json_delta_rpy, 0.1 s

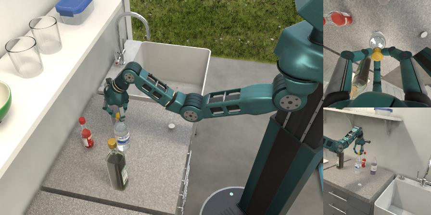R 495 -449 216, 1 -1 -100, -80 59 -1, 24, tips 0 -20 151, 18 10 151, -18 10 151. Camera 798 384 1120, -37 -60 -71, -85 53 -1

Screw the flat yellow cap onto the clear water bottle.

{"arm": {"position": {"x": 0.0, "y": 0.0, "z": 2.8}, "grip": 0.08, "thumb": {"thumb_x": 0.0, "thumb_y": -8.1, "thumb_z": 3.5}, "index": {"index_x": 10.0, "index_y": 5.5, "index_z": 5.1}, "middle": {"middle_x": -10.1, "middle_y": 5.5, "middle_z": 5.6}}}
